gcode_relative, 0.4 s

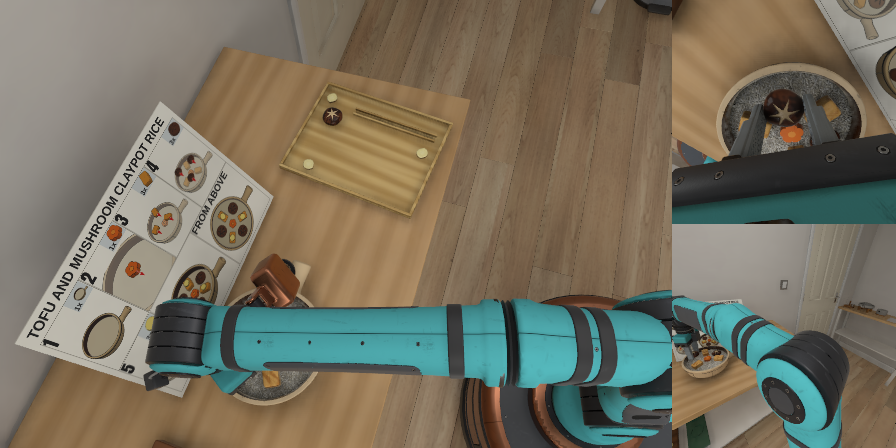R 777 141 92, 0 -1 -100, 82 -57 0, 42. Camera 528 192 898, 17 -37 -91, -97 -25 -8

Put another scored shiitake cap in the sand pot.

G91 G1 X-0.4 Y1.1 Z-14.8 A0.0 B0.0 C0.0 S39.5
